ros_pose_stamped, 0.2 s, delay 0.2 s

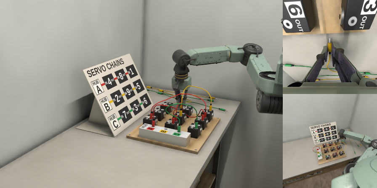R 651 -143 39, -1 -22 -97, 100 -5 1, 10. Base. Camera 175 1448 604, 38 -87 -30, -91 -41 3
pose: {position: {x: 0.6512, y: -0.1433, z: 0.0386}, orientation: {x: 0.721, y: 0.684, z: -0.080, w: 0.080}}
gripper: {position: 0.0100}
base: {forward: 0.0000, left: 0.0000, turn_left: 0.000}

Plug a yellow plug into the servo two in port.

pose: {position: {x: 0.6512, y: -0.1400, z: 0.0276}, orientation: {x: 0.699, y: 0.697, z: -0.112, w: 0.112}}
gripper: {position: 0.0077}
base: {forward: -0.0001, left: -0.0001, turn_left: 0.000}
